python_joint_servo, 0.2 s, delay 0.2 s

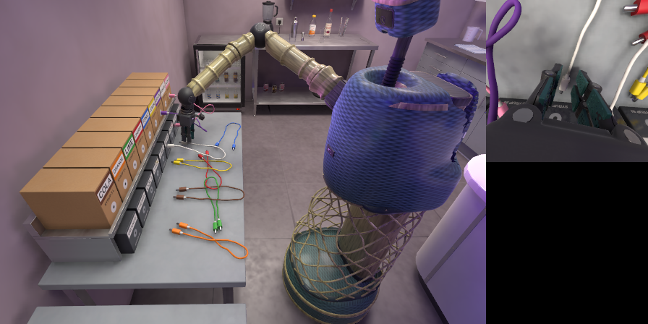R joints 126 50 33 97 -74 -58 54, 781 -424 898, 10 -3 -99, 35 94 0, 28. Torso joints 615. Base. Camera 675 780 1637, -12 -78 -61, -99 15 1
arm.servo_j([2.205, 0.864, 0.572, 1.700, -1.286, -1.005, 0.936])
arm.gripper.move(0.028)
torso.move(0.615)
base.move(0.000, 0.000, 0.000)

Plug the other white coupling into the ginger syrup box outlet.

arm.servo_j([2.161, 0.853, 0.568, 1.688, -1.292, -0.977, 0.966])
torso.move(0.616)
